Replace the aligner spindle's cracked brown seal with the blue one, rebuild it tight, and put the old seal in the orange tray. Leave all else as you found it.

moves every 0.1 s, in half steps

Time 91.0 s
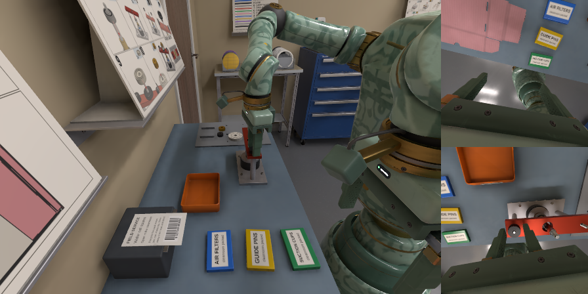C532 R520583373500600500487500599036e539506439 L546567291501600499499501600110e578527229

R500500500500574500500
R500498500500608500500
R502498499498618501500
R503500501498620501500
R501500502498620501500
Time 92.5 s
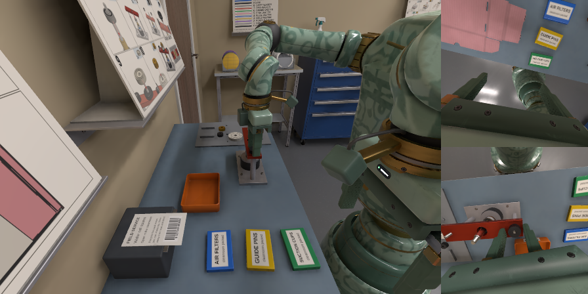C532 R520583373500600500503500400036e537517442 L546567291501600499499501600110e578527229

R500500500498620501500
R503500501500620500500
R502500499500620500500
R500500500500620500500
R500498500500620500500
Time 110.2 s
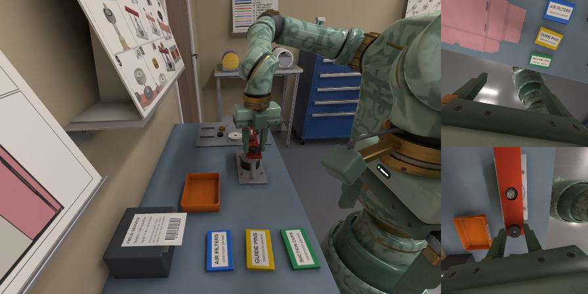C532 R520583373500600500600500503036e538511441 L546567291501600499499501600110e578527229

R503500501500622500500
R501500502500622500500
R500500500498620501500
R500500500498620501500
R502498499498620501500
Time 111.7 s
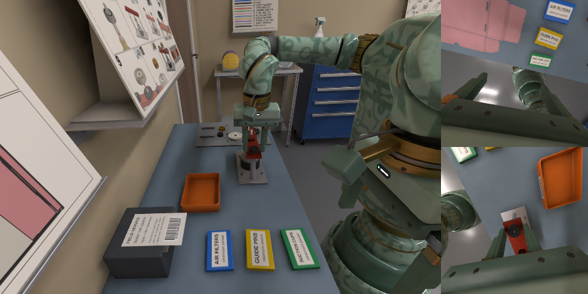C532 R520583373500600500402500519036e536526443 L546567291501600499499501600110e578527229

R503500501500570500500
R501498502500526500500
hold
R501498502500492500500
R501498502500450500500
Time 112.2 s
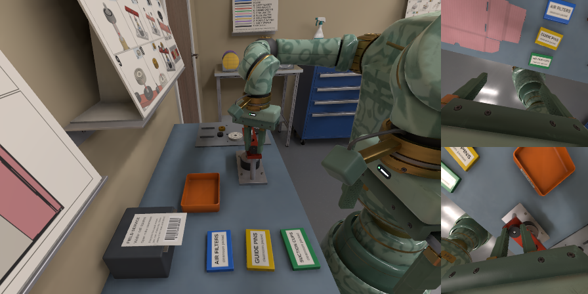C532 R520583373500600500412500547025e536528443 L546567291501600499499501600110e578527228

R501498502502404499500
R501498502502382499500
R501498502502378499500
R501498502502378499500
R501498502502378499500
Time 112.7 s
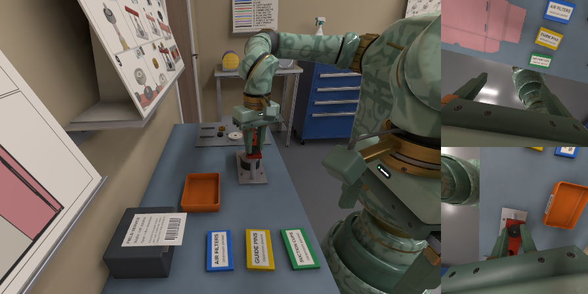C532 R520583373500600499413500451025e536522443 L546567291501600499499501600110e578527229

R501498502503378501500
R501498502503378501500
R501498502503380501500
R501498502503380501500
R501498502503380501500
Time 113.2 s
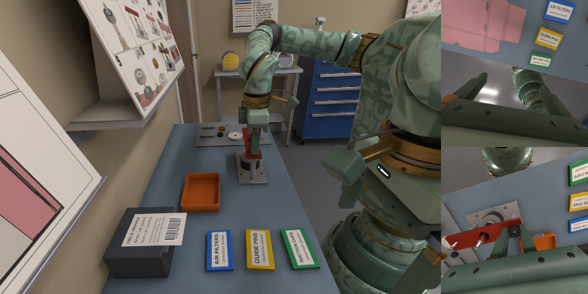C532 R520583373500600499507499400025e537516443 L546567291501600499499501600110e578527229

R500498500503380501500
R500498500503380501500
R500498500503380501500
R500498500503380501500
R500498500503380501500
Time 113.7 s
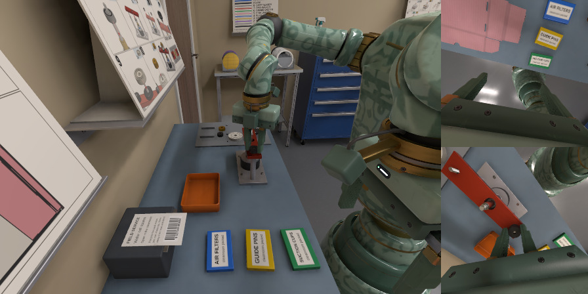C532 R520583373501600500592499462025e538512441 L546567291501600499499501600110e578527229

R500498500501378502500
R500498500501378502500
R502498499501380502500
R502498499501380502500
R502496499501380502500
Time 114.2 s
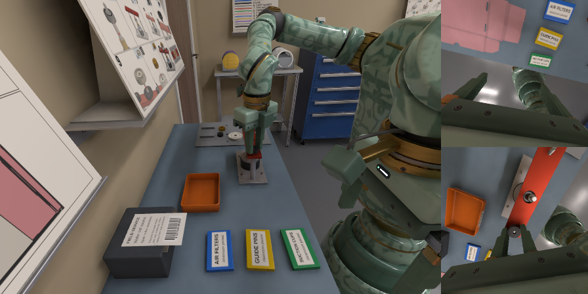C532 R520583373500600500574500567025e538508440 L546567291501600499499501600110e578527229

R503496501502380499500
R503498501502380499500
R502498499502388499500
R502496499502430499500
R503498501500474500500
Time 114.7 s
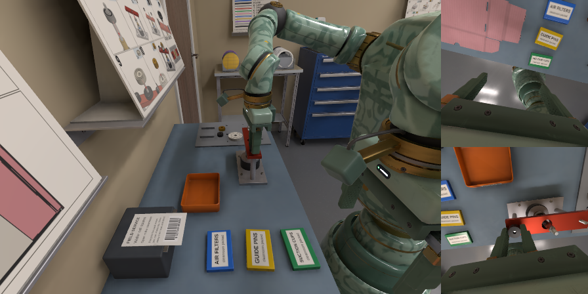C532 R520582373500600500487499599025e539505439 L546567291501600499499501600110e578527229

hold
hold
hold
hold
R502492499
R502484499
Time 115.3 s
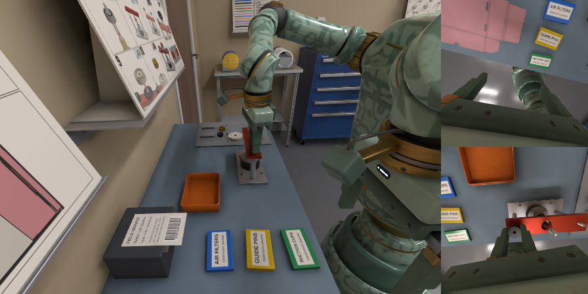C532 R520581373499600500485500599025e539505439 L546567291501600499499501600110e578527229

R503474501
R501464504500502500500
R499454520500516500500
R500448543500534500500
R500464582499550498500
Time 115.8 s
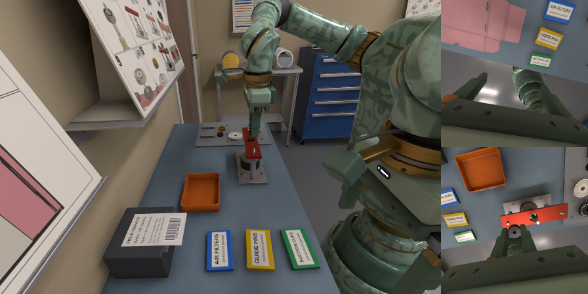C532 R520570379499600500502500600025e543500444 L546567291501600499499501600110e578527229

R498486615499558498500
R498508632500562500500
R498522632502564499500
R498532630502566499500e559526589
R497538628502566499500e562528581
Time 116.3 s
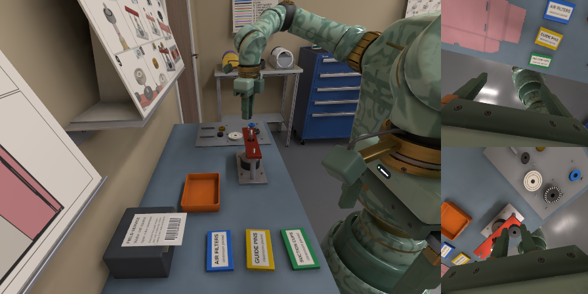C532 R519575413500600500557500582025e557504470 L546567291501600500499500600110e578527228

R499542627500564500500e563534572
R499548627502564499500
R497554624503564501500
R498560621503566501500e557562553
R497564617500564500500
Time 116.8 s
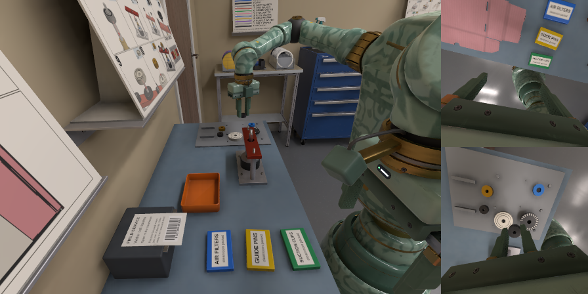C532 R519589446500600500594500535025e573516487 L546567291501600499499501600110e578527228

R498570608500562500500
R499570584503554501500
R499566556503542501500
R498552529501524502500e503526503
R500538511e501520502
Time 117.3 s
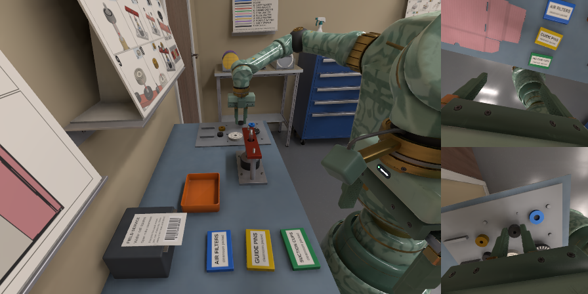C532 R518605462500600500600500499025e580526492 L546567291500600499499501600110e578527228

R501524502
R500516500
R500510500
R502506499
hold
hold
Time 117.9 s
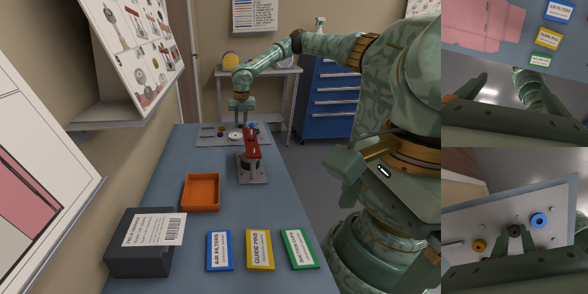C532 R519608462500600500600500499025e579527492 L546567291500600499499501600110e578527229

R500502500500500500514
R500502500500500500511
hold
hold
R502494499
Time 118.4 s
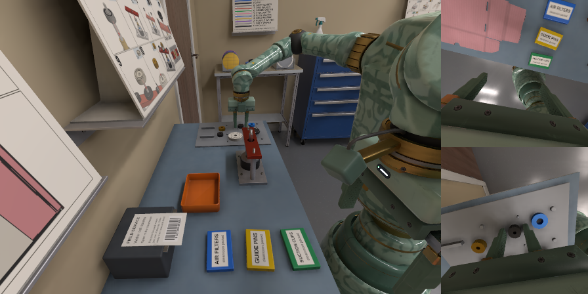C532 R518609462500600500600500499036e579527492 L546567291501600499499501600110e578527229

R502488499
R500480500
R502474499
R503464490499500498503
R501452476
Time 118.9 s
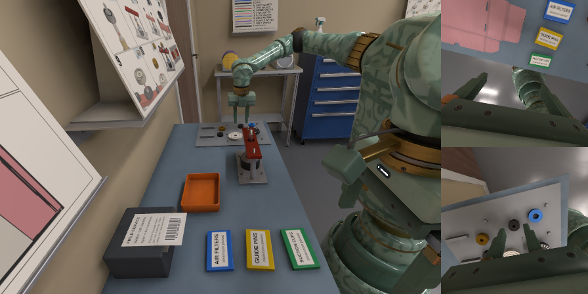C532 R519602461500600500600500499039e580526492 L546567291501600499499501600110e578527229

R501442452500500500505
R503436426
R504436408502500499505
R503440400
R502444396499500498504
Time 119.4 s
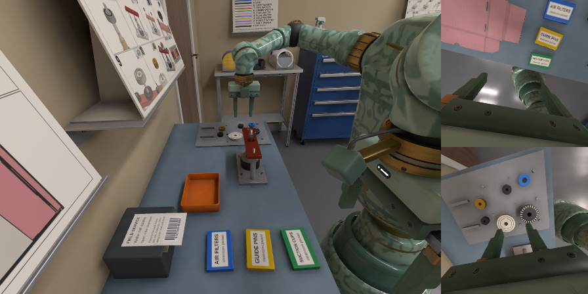C532 R519585439500600501600500499051e573519488 L546567291501600499499501600110e578527229

R503448393
R504450391e444462451
R506452390
R505458388
R503464387
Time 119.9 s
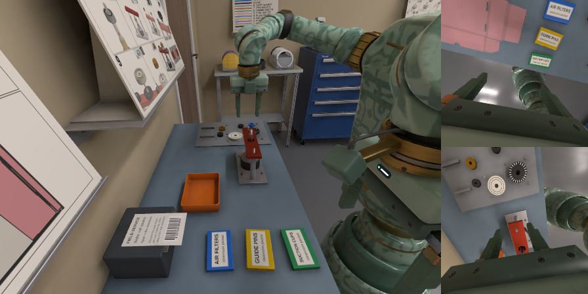C532 R520573410500600501600500499051e557510473 L546567291501600499499501600110e578527229

R502476390498500501505
R503496393
R503524421498498501497
R501554463
R499564492
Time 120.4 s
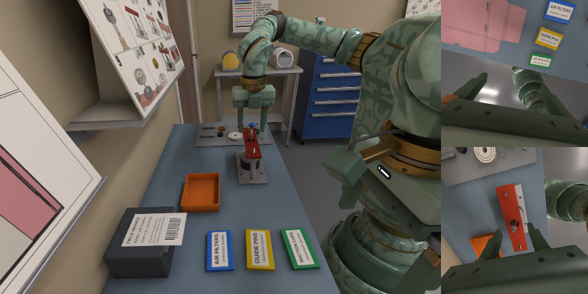C532 R520578390500600501600500499053e544511457 L546567291501600499499501600110e578527229

R499556503
R501540502
R500526500
R500514500
hold
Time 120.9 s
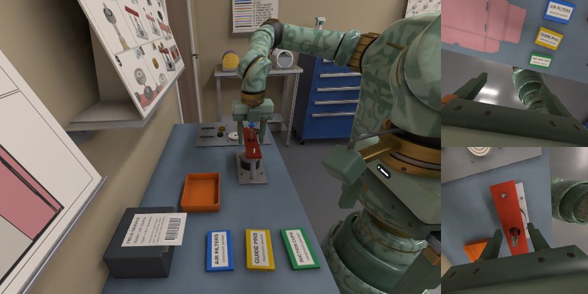C532 R520587390500600500600500500053e543516457 L546567291501600499499501600110e578527229

R501502502500500500476
R500500500
hold
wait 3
R500490500
R500478500
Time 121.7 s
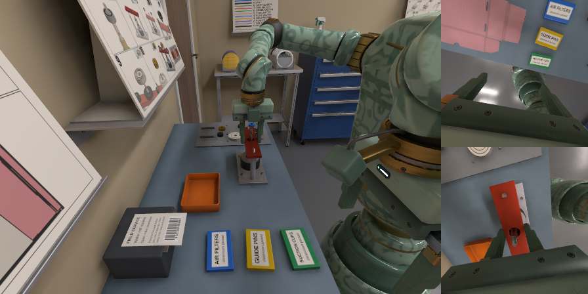C532 R520586390500600500600500499039e543516457 L546567291501600499499501600110e578527229

R502464499
R502452499
R502440499
R498438505
R483452533
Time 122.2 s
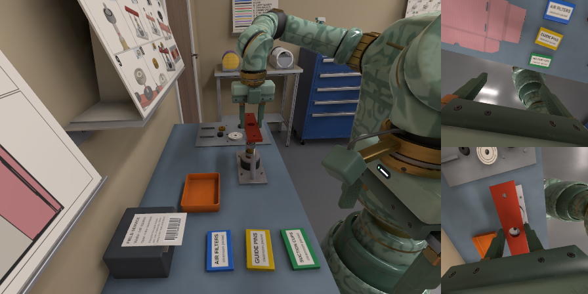C532 R519572391500600500600500500039e545509458 L546567291501600499499501600110e578527229

R463472564
R448498587
R443518596
R441532596
R441538596
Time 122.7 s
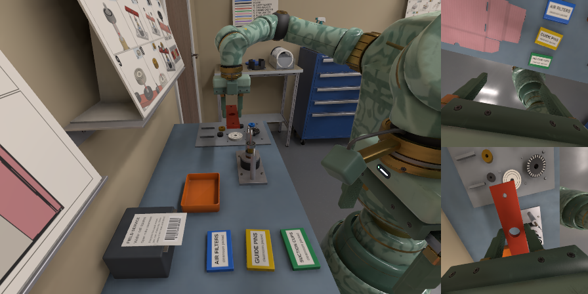C532 R505575415501600500600499500039e552511468 L546567291501600499499501600110e578527229

R443542596
R445544595
R444550593
R445554590
R448558585
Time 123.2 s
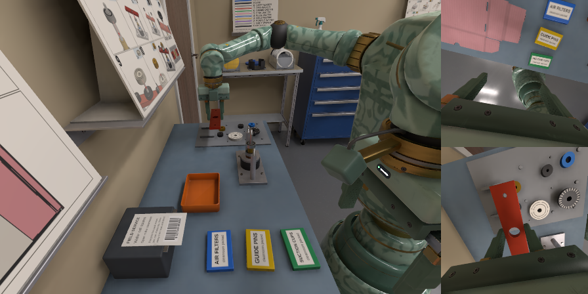C532 R490589440501600500600499499039e553518472 L546567291500600499499501600110e578527228

R452560579
R462560562
R473556541
R487546520
R496536506
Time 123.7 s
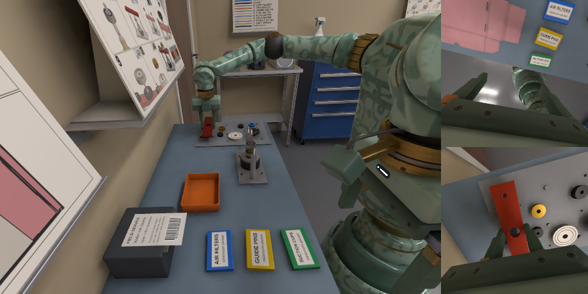C532 R483603452501600500600499499039e550527470 L546567291501600499499501600110e578527229

R499524498
R501516497
R501508497
R502504499
hold
hold
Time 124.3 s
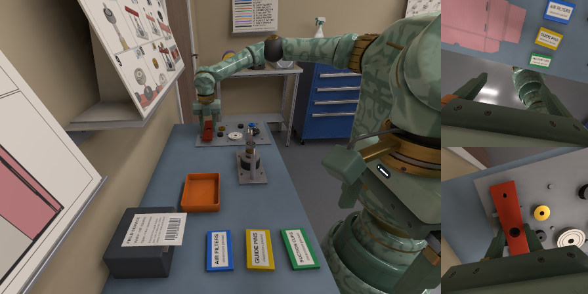C532 R483607452500600500600500499039e550530469 L546567291501600499499501600110e578527229

hold
hold
hold
R501500502
hold
hold
R503500501500500500515
R503500501500500500514
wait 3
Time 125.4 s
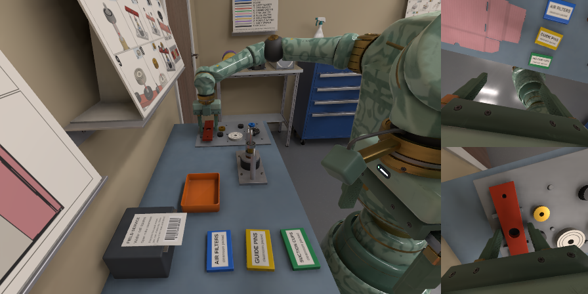C532 R483607452500600500600500500053e550530469 L546567291501600499499501600110e578527229

R500492500
R500486500
R502478499
R503470497500500500503
R509458486
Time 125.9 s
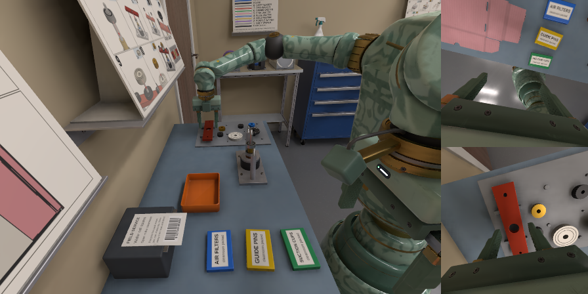C532 R483602451500600500600500500056e550528470 L546567291501600499499501600110e578527229

R519448471500500500494
R532440451
R544438431e511456506
R551440417
R555444411499502498496
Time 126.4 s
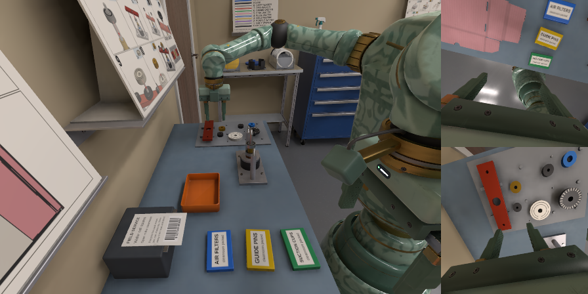C532 R493586435499600501600501499046e554518472 L546567291501600499499501600110e578527229

R556446409
R556450409499500498500
R558454406
R559458406
R561462403
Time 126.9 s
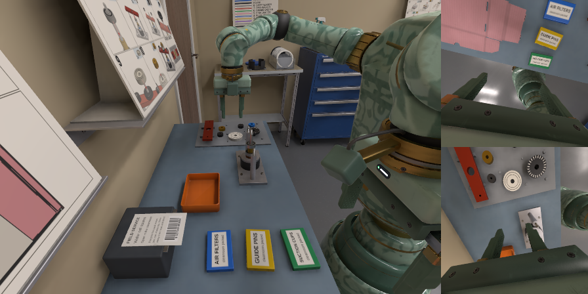C532 R508574410500600501600500499046e552510468 L546567291501600499499501600110e578527229

R561470403499500498503
R559490404
R553512412499500498497
R533548446
R512576480
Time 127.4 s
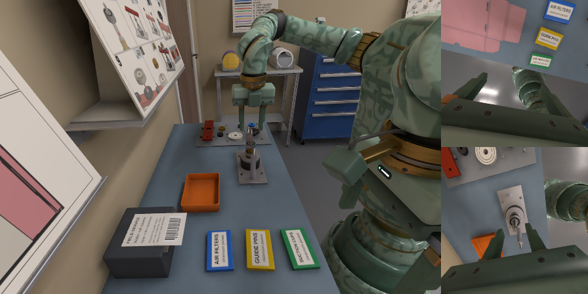C532 R520578390500600501600500499045e545510457 L546567291501600499499501600110e578527229

R502584499
R501574502498500501500
R502556499
R502542499
R500530500
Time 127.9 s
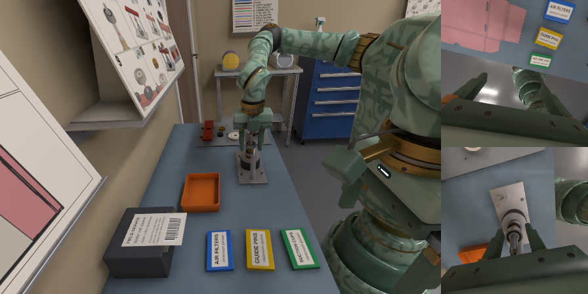C532 R520594390500600500600500499045e542520457 L546567291501600499499501600110e578527229

R500518500
R500508500
R500502500500500500476
hold
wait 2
R501498502
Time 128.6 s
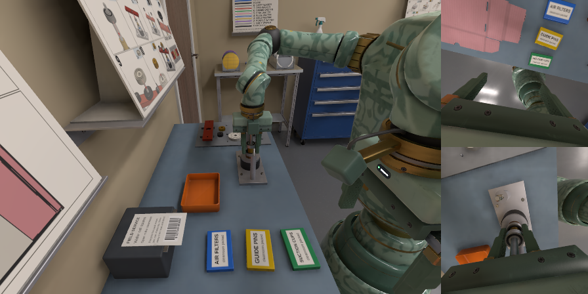C532 R520596390500600500600500499031e542521456 L546567291501600499499501600110e578527229

R501490502
R502476499
R502460499
R502452499
R502448499
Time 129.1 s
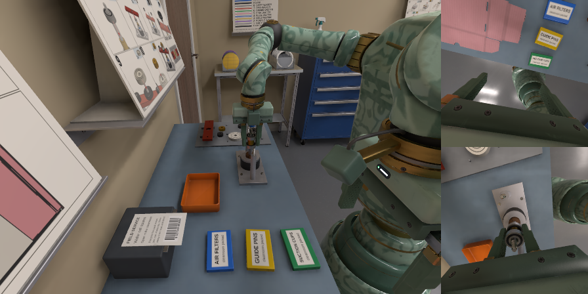C532 R520587390500600500600500499031e543517457 L546567291501600499499501600110e578527229

R503448501
R503460501
R502474499
hold
R501494502
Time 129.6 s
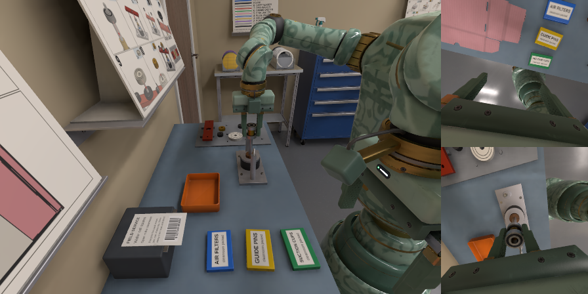C532 R520580390500600500600500499031e544513457 L546567291501600499499501600110e578527229

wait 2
R502498499
hold
R502496499
R503486501
R503472501
R503458501
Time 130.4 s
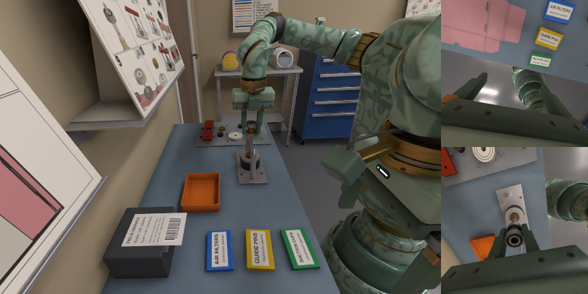C532 R520577390500600500600500499031e545511458 L546567291501600499499501600110e578527229

R500450506
R496462538
R492486576
R486514607
R482534619
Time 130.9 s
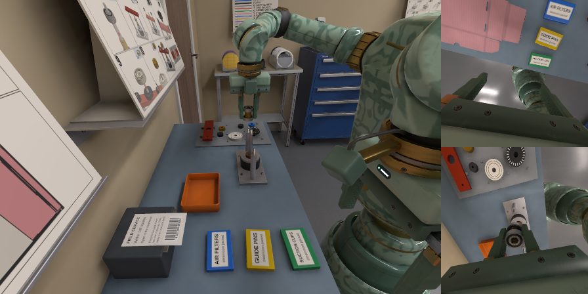C532 R518571405500600500600500499031e552509468 L546567291501600499499501600110e578527229

R482548619
R484554618
R484560618
R485564615
R485570609
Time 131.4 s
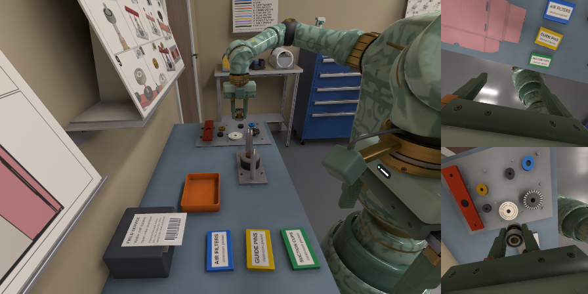C532 R514587436501600500600499499031e567519484 L546567291501600499499501600110e578527228

R486572600e531526524
R489570580
R492562557501500502500
R495550530
R497536510
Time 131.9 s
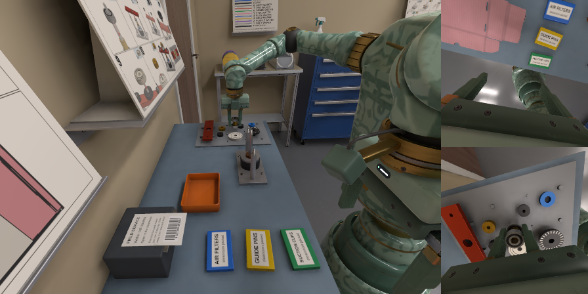C532 R511604455501600500600499499031e571525488 L546567291501600499499501600110e578527228

R500524500
R501516497
R502508499
R500504500
hold
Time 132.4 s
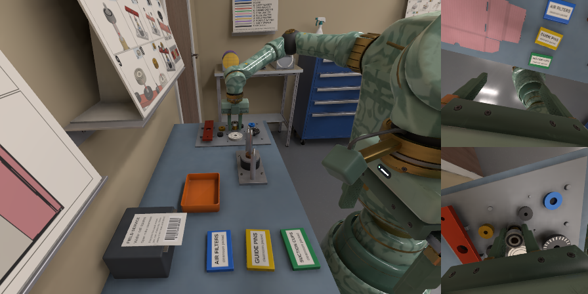C532 R511608455500600500600500499031e570527487 L546567291500600499499501600110e578527229

hold
hold
R500500500
hold
hold
hold
R500498500
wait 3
R502500499500500500515
R502502499500500500514
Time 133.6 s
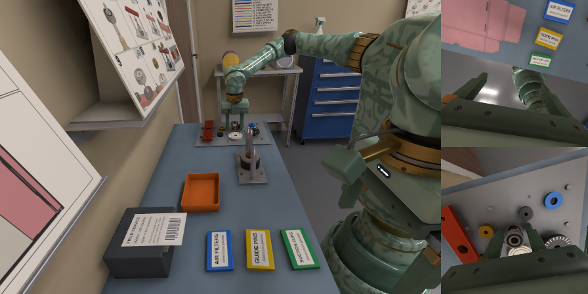C532 R511608454500600500600500499046e570527487 L546567291501600499499501600110e578527229

R503502501
R501502502
R500498500
R502482499
R502466499
